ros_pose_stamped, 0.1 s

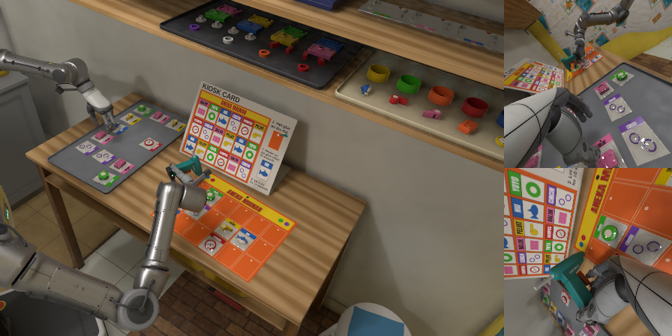R 643 -1 102, -11 99 3, 42 7 -90, 46, tips 14 24 137, 28 108 136, 8 63 128, -14 64 126. L 487 380 83, 0 -1 -100, -51 86 -1, 53, tips 13 -16 134, 26 -86 136, 7 -86 136, -11 -43 71. Base. Camera 282 -952 1063, 43 60 -68, 86 -51 9
right_pose: {position: {x: 0.6434, y: -0.0011, z: 0.1022}, orientation: {x: -0.671, y: -0.191, z: -0.116, w: 0.707}}
right_gripper: {position: 0.0457}
right_thumb: {thumb_x: 0.0139, thumb_y: 0.0236, thumb_z: 0.1369}
right_index: {index_x: 0.0276, index_y: 0.1077, index_z: 0.1364}
right_middle: {middle_x: 0.0084, middle_y: 0.0632, middle_z: 0.1281}
right_ring: {ring_x: -0.0138, ring_y: 0.0635, ring_z: 0.1262}
left_pose: {position: {x: 0.4873, y: 0.3796, z: 0.0826}, orientation: {x: -0.265, y: 0.964, z: -0.003, w: 0.001}}
left_gripper: {position: 0.0535}
left_thumb: {thumb_x: 0.0129, thumb_y: -0.0159, thumb_z: 0.1340}
left_index: {index_x: 0.0257, index_y: -0.0857, index_z: 0.1357}
left_middle: {middle_x: 0.0071, middle_y: -0.0856, middle_z: 0.1355}
left_ring: {ring_x: -0.0109, ring_y: -0.0433, ring_z: 0.0712}
base: {forward: 0.0000, left: 0.0000, turn_left: 0.000}

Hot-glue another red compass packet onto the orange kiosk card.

right_pose: {position: {x: 0.6436, y: -0.0011, z: 0.1025}, orientation: {x: -0.670, y: -0.191, z: -0.117, w: 0.708}}
right_gripper: {position: 0.0305}
right_thumb: {thumb_x: 0.0217, thumb_y: 0.0667, thumb_z: 0.1231}
right_index: {index_x: 0.0274, index_y: 0.1079, index_z: 0.1363}
right_middle: {middle_x: 0.0059, middle_y: 0.0491, middle_z: 0.1203}
right_ring: {ring_x: -0.0118, ring_y: 0.0481, ring_z: 0.1186}
left_pose: {position: {x: 0.4791, y: 0.4114, z: 0.0685}, orientation: {x: -0.268, y: 0.963, z: 0.001, w: 0.000}}
left_gripper: {position: 0.0536}
left_thumb: {thumb_x: 0.0128, thumb_y: -0.0161, thumb_z: 0.1340}
left_index: {index_x: 0.0257, index_y: -0.0856, index_z: 0.1357}
